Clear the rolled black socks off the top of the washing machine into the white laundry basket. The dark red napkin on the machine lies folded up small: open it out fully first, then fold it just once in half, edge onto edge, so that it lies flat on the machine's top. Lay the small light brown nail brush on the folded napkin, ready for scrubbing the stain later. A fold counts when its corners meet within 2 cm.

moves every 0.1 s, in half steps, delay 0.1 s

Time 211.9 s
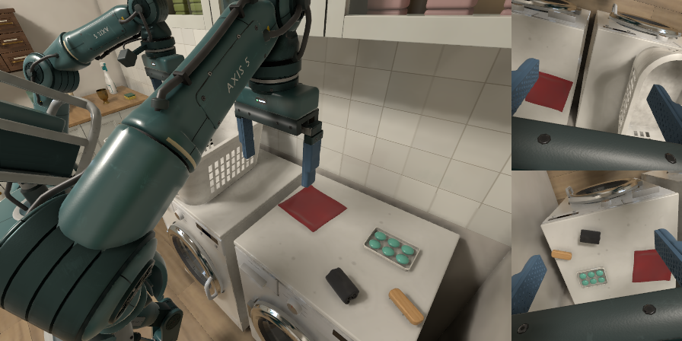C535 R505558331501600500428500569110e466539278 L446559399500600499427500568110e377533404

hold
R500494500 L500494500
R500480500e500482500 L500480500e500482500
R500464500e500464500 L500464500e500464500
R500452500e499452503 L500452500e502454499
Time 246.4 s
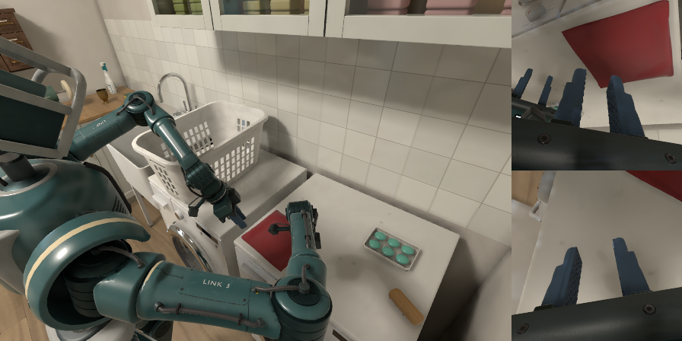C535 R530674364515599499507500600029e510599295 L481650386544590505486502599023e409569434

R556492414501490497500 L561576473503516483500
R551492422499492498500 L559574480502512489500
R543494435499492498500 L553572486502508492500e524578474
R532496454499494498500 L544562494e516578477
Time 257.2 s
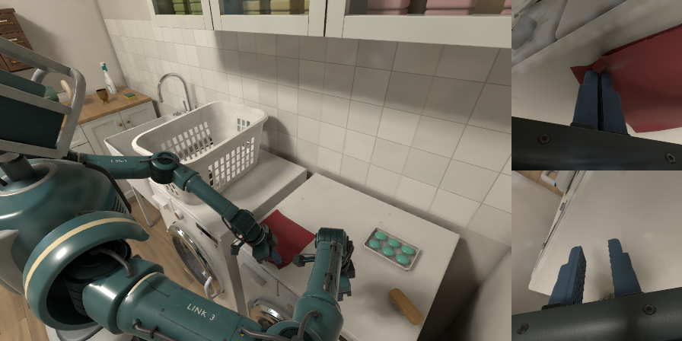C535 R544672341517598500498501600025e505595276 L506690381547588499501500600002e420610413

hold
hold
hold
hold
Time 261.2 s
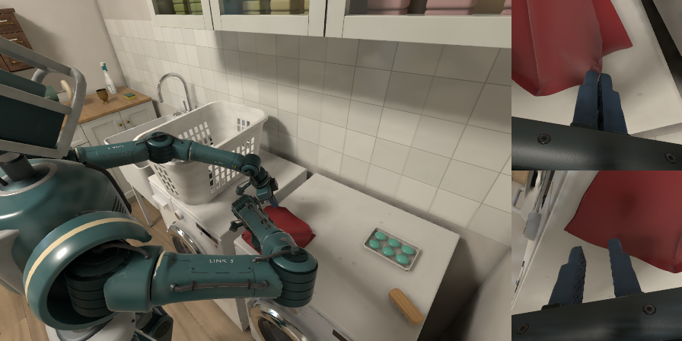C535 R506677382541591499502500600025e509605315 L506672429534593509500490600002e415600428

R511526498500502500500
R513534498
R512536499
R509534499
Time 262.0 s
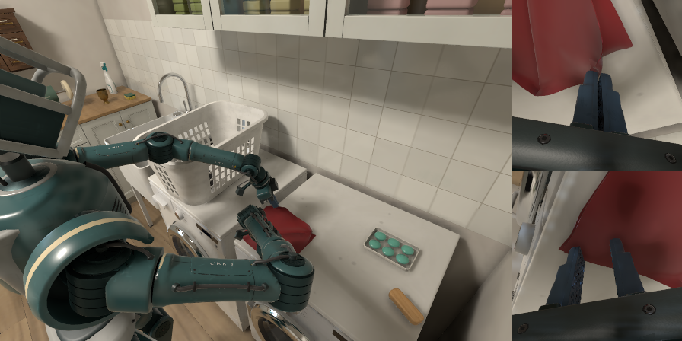C535 R509688381541591499502500600028e508610315 L506672429534593509500490600002e415600428

hold
R502502499500502500500
R502504499
R500506500
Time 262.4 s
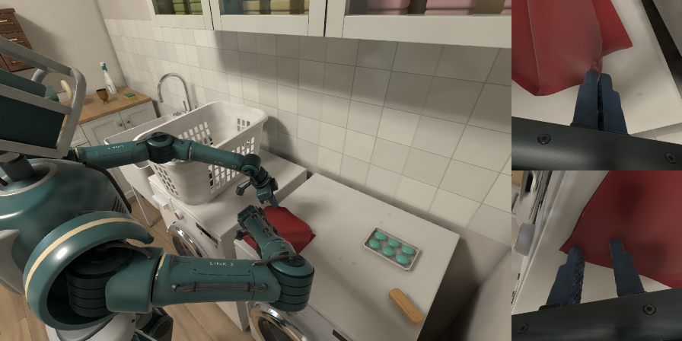C535 R509688381541591498503500600028e508610315 L506672429534593509500490600002e415600428

R498508501
R500508500
R500500500500500500497
R500500500500500500509
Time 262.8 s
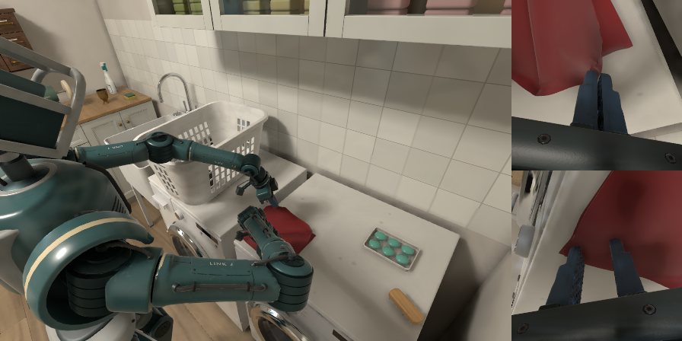C535 R509689381541591498503500600028e508611316 L506671429534593509500490600002e415600428

hold
hold
hold
hold
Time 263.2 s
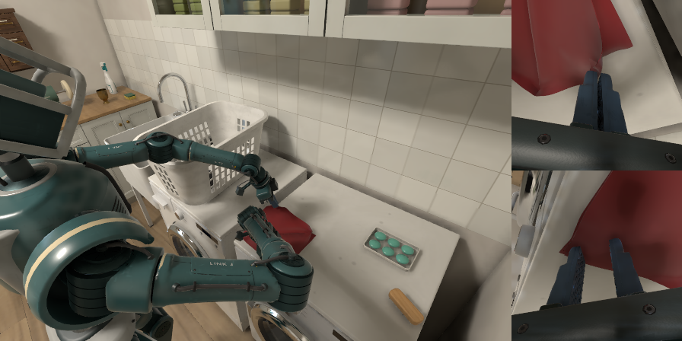C535 R509689381541591498503500600027e508611316 L506672429534593509500490600002e415600428

hold
R500504500
R500506500500500500490
R499506498500500500490
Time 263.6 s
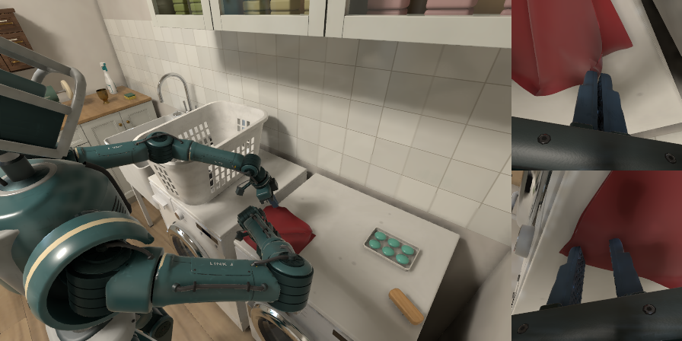C535 R509689381541591498503500600027e508611316 L506671429534593509500490600002e415600428

R499506498500500500490
R500506500501500502492
R500506500499498503493
hold
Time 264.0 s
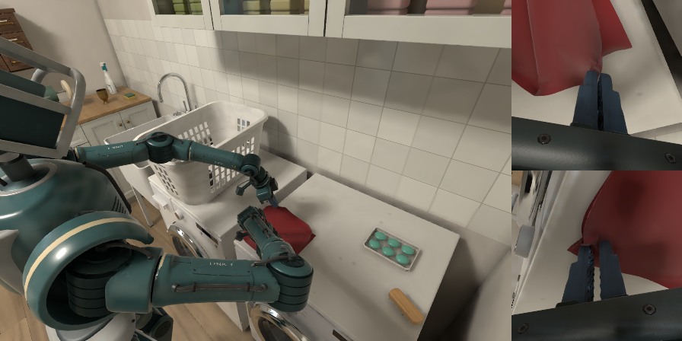C535 R509689381541591498503500600005e508611316 L506671429534593509500490600002e415600428

R500506500500500500495
hold
hold
hold
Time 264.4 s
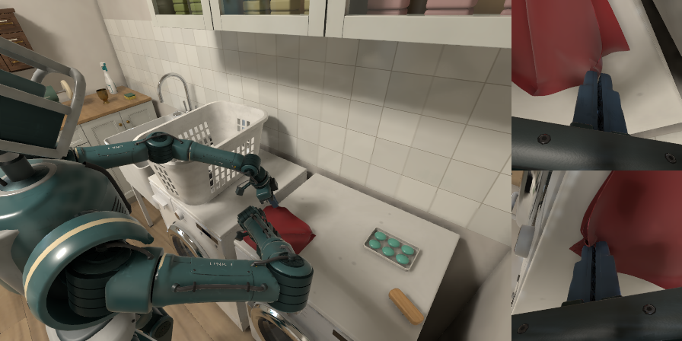C535 R509689381541591498503500600002e508611316 L506671429534593509500490600002e415600428

hold
hold
hold
R500496500
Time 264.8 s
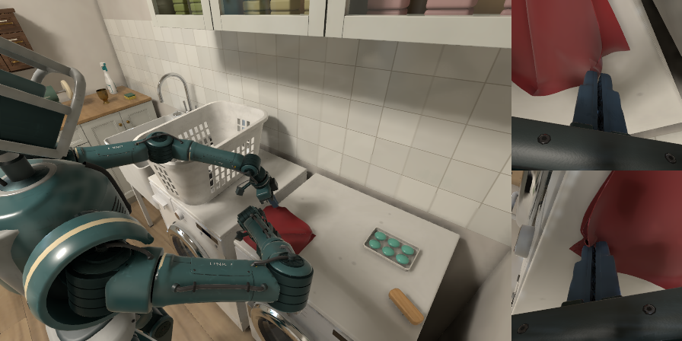C535 R509689381541591498503500600002e508611316 L506671429534593509500490600002e415600428

R500486500
R502470499
R502460499
R500462500
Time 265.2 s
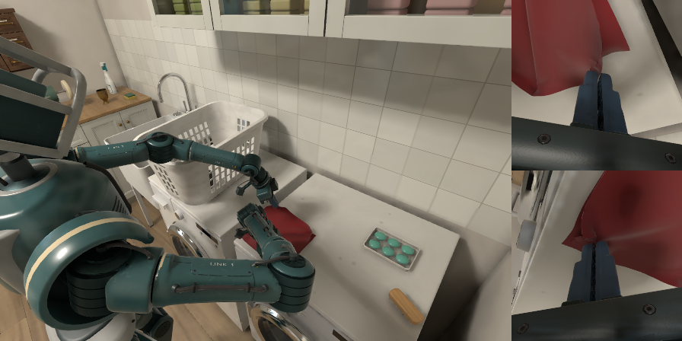C535 R509684381541591499503500600002e508610315 L506672429534593509500490600002e415600428

R500474500
R501486502
R500496500
hold
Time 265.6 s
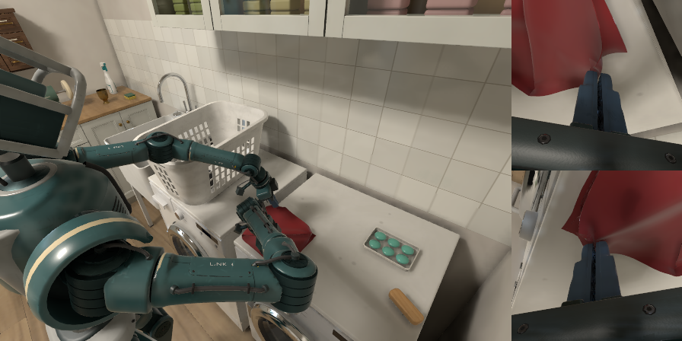C535 R509680381541591498503500600002e509607314 L506672429534593509500490600002e415600428

hold
hold
hold
hold
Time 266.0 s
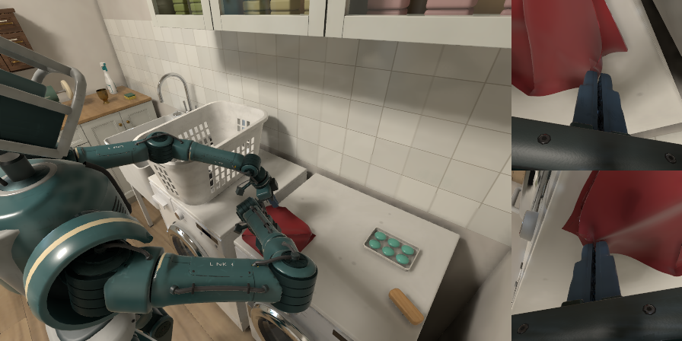C535 R509680381541591498503500600002e509608314 L506672429534593509500490600002e415600428

R503496501500498500500 L499496498
R506490501500494500500 L501492497
R508482502501490502500 L501484497499498498500
R512476499501486502500 L501480494
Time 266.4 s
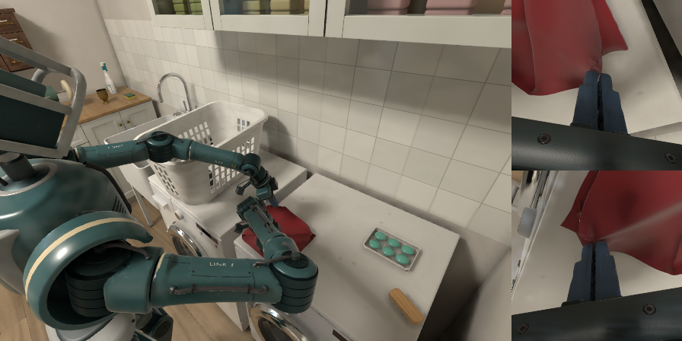C535 R509679381540591499500501600002e509607313 L506670429535593509500491600002e415600428

R516466499502482503500 L500474493501498497500
R518460502502476503500e507470471 L501468487499498496500
R523454502501472504500e508462468 L502460489498498497500
R524446500501468504500 L501454487498496497500
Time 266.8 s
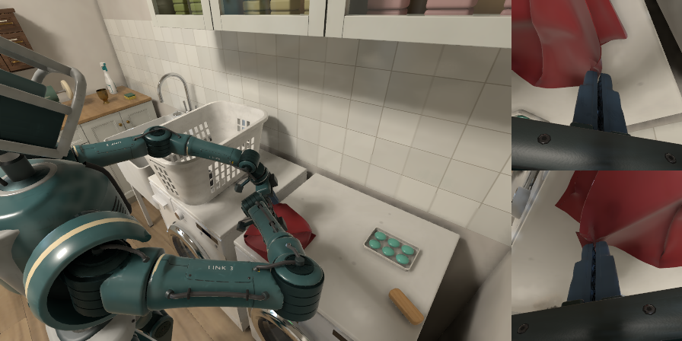C535 R513671381538592506486499599002e510603308 L506664427537592509498491600002e414596430

R529440500502466503500 L500450486498496497500
R531436499502464503500 L502446484499498496500
R531434499499462503500 L503444486498498497500
R532432498497462502500 L503444486498498497500
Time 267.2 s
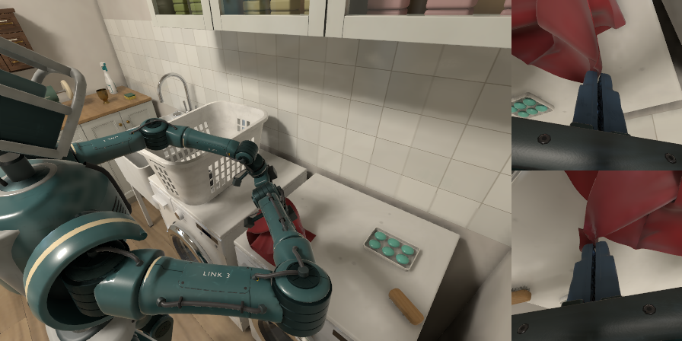C535 R519659381532593515462498592001e511596300 L507654424539592509495492600002e413590432

R532434498496462501500 L502446484
R534436497493462497500 L503444486501500497500
R534438494492462496500 L503444486501502497500
R533436492491462494500 L501444487
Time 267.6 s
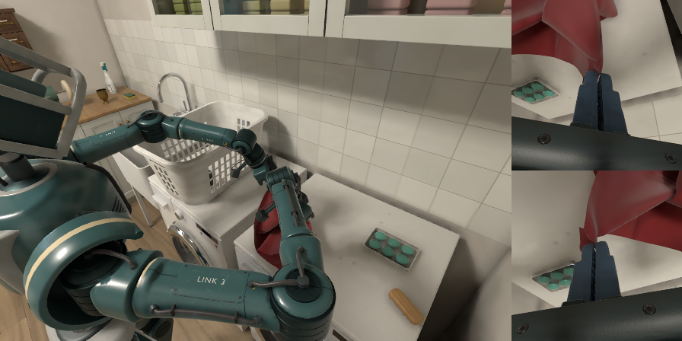C535 R525645380528594520438502578001e510590295 L507642421541591509494493600002e412584433

R533438492490464492500e498472494 L501444487500504500500e499482498
R533438492489464491500 L503444486e502470492
R533438492486464490500 L503446491501504502500
R533438492486464490500 L503444491503504501500
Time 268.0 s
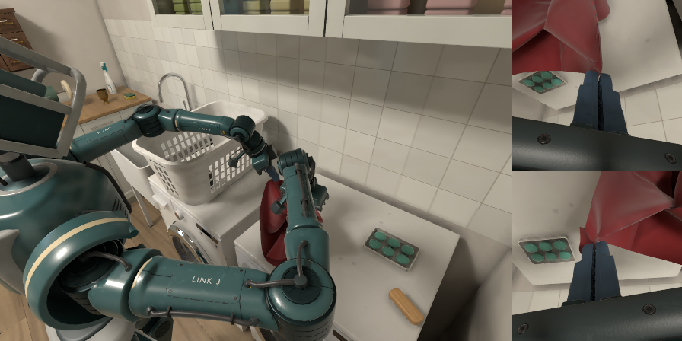C535 R532632378528594520420511559001e510585293 L508630418541591508496493600002e412578432

R536438493488464489500 L504444492502504499500
R536440493488464489500 L504444495
R539440493488464486500 L503446498502502499500
R540440495488464486500 L504446502501502497500
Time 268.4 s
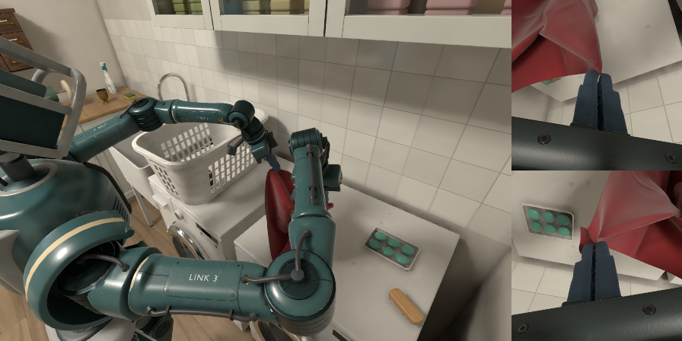C535 R540619377530594518409522535001e510581294 L509618417542590508499492600002e412572430

R543440495489466483500 L504446507502502496500
R543442495489466483500e497474507 L504444509504502495500
R544442494490466482500 L505444511504502495500
R545442496489466481500 L506444516503500493500
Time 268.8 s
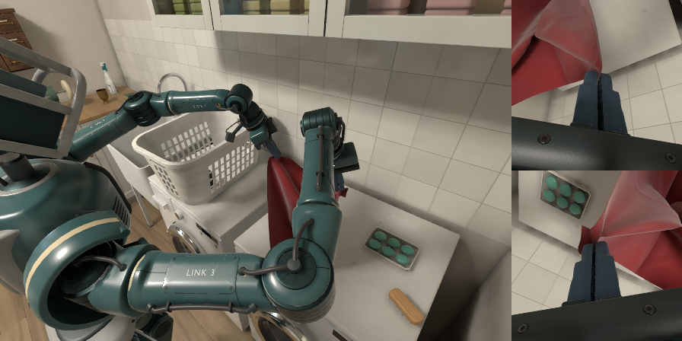C535 R548606376535592519407534510001e510577295 L509607418545589509500490599002e412567428

R548446499490468478500 L506448520503498493500
R547448502490468478500 L508450526503498491500
R548452504490470478500 L511454527503498491500
R551454507492470477500 L513456530504498488500
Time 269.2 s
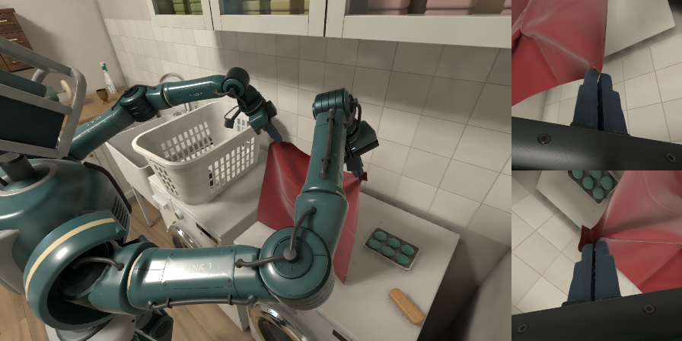C535 R558595375544587521413547485001e509573297 L511596423550586511499488599002e411563428

R551460511492470474500 L515464533504496485500
R551466514492472474500 L517468539505494482500
R549472520494474473500 L519472543505494482500
R551476521494476473500 L524476546505494479500
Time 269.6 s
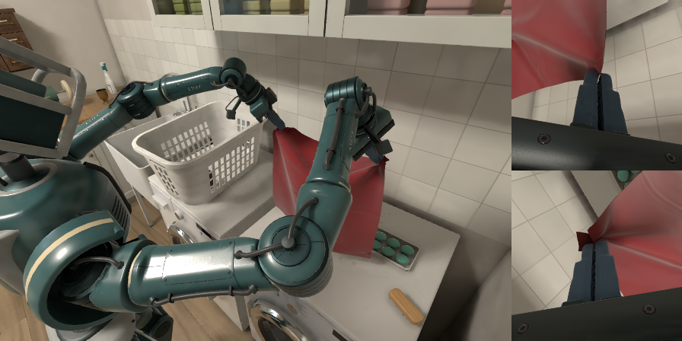C535 R569587378554580526428560465001e509571300 L514588430558580515494485599002e410561428

R551484526495480472500 L528482549508494476500
R550488531497482473500e500496517 L531488549508494473500
R548494535498484475500 L532494548510494472500
R545494535499486477500 L534496550510494469500
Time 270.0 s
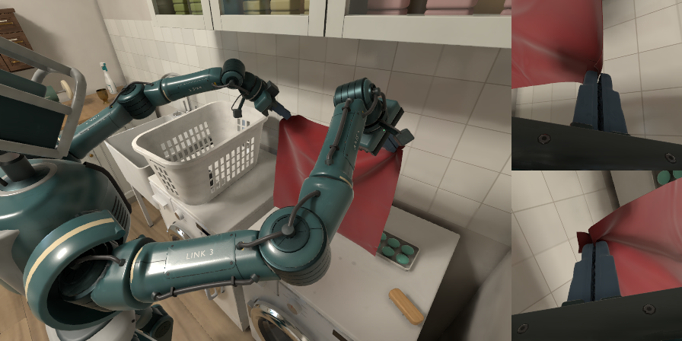C535 R579583383564570532446570453001e509571304 L520585440570568522487481597002e408562431

R545500538501488480500 L536498546512496468500
R543500539502490482500 L536500546514496467500
R540504538502492484500 L535502541515498468500
R533504535504494488500 L533502535513498469500
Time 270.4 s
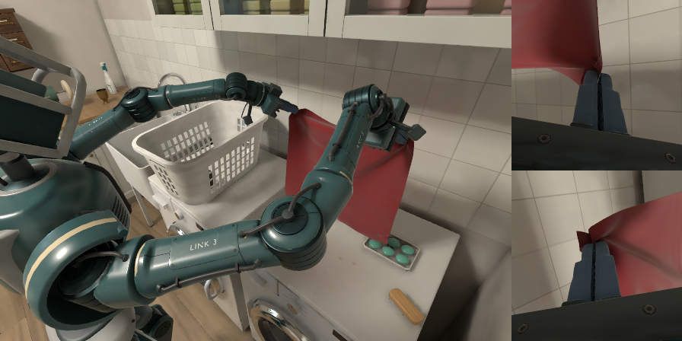C535 R588583391570561538461577449001e510572310 L527585450583547530479476595002e407566434

R530504530505496489500 L530504530511498473500
R527504525503498491500 L526504524510498476500
R522504522502498492500 L520504523509498482500
R517502518501498494500 L516502516507500486500
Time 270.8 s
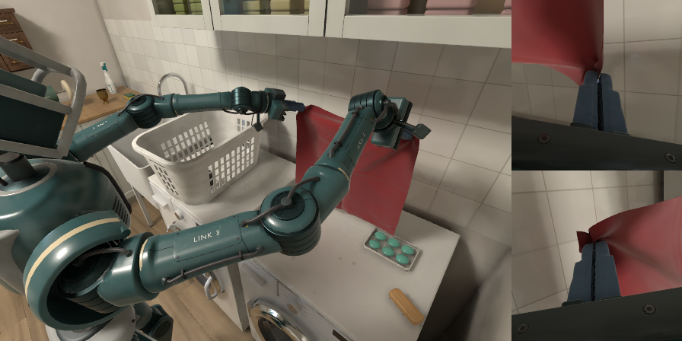C535 R594584398573555541468580450001e509574318 L533586456589529534473473592002e409571434

R511500512502498496500 L511502512505500489500
R507502510 L507500507504500492500
R505502504501500497500
L501500502
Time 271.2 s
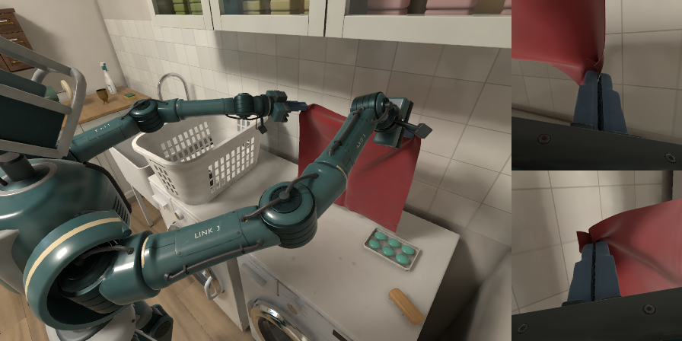C535 R597584400573553542470581450001e509574322 L535586459591521535471471591002e410575433

hold
hold
hold
hold
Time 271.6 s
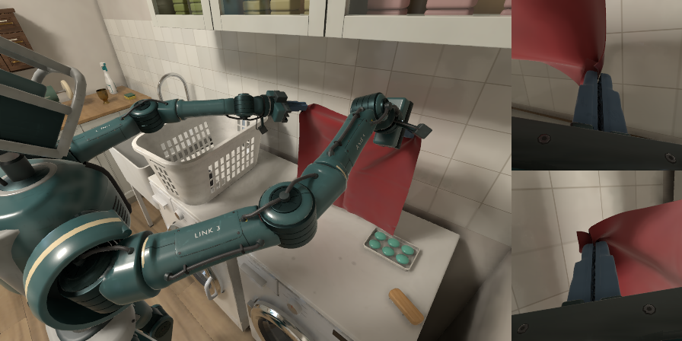C535 R597584400574552542471582450001e509574322 L535586459591521535471471591002e411575433

hold
hold
hold
hold
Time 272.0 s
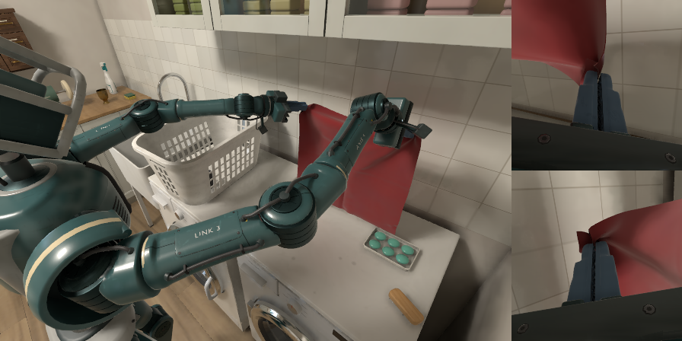C535 R597584400574552542471582450001e509574322 L535586459591521535471471591002e411575433

hold
hold
hold
hold
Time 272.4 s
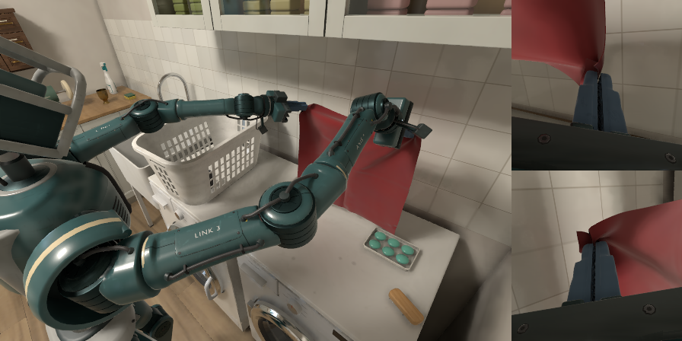C535 R597584400574552542471582450001e509574322 L535586459591521535471471591002e411575433

hold
hold
hold
R499508498499500503500 L499508498498500501500
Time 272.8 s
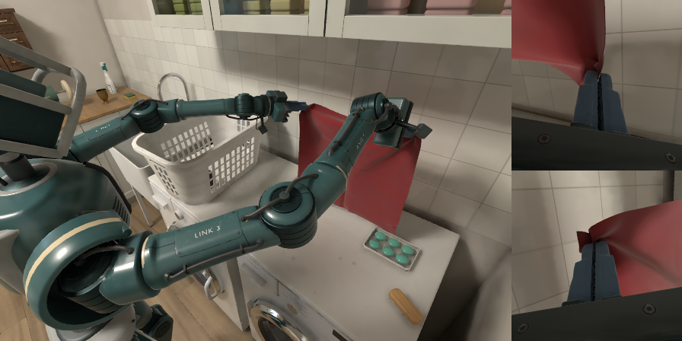C535 R597584400574552542471582450001e509574322 L535586459591521535471471591002e411575433

R495516496496500505500 L497518495496500505500
R491528490492498510500 L491530490495500513500
R483536482488498515500 L484536484493502519500
R477542472483498521500 L476540475490502524500
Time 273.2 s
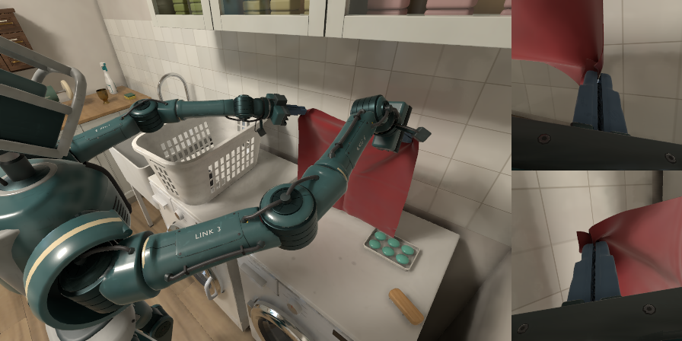C535 R595589399571558541467578447001e509575321 L534591457590528535473472592002e410575434

R469544468481496525500 L469544468486502526500
R464546464479496526500e502492489 L465546463486502529500
R462548461476494526500 L462548461487502531500
R458552456478494522500 L458552456491506530500
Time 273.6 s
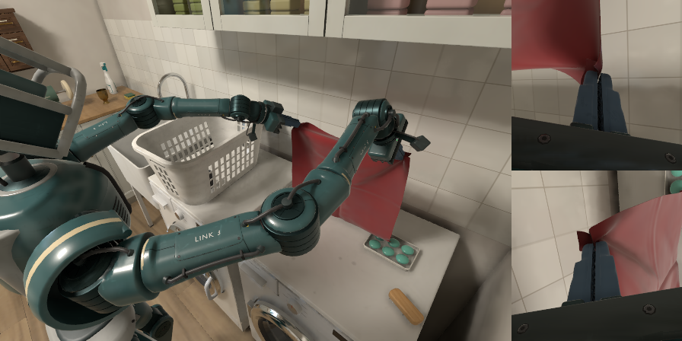C535 R589598392558574533456563436001e509575319 L528600450583547530479476595002e407573436

R454560454481492518500 L455560455495508528500
R452570450483490514500 L455570451495510525500
R450576447485490510500 L453578448497510524500
R449580445487490506500 L450582447500512524500
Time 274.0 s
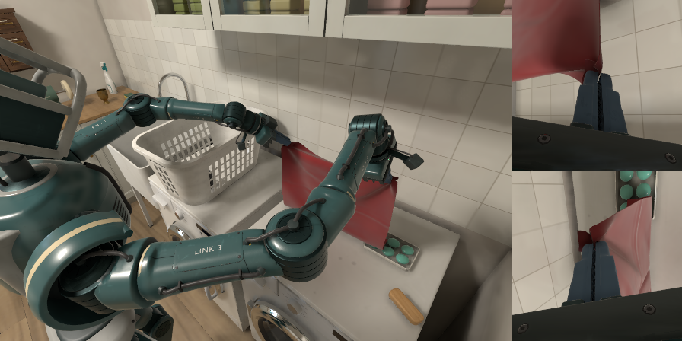C535 R579611382547584525454548426001e511578310 L518613441574564523489478597002e404572439

R449582445488488503500 L450584447501514523500
R449582445488488503500 L449582445501514523500
R449582445487488506500 L449584445501514523500
R449582445487488506500e488516443 L448584448501514523500
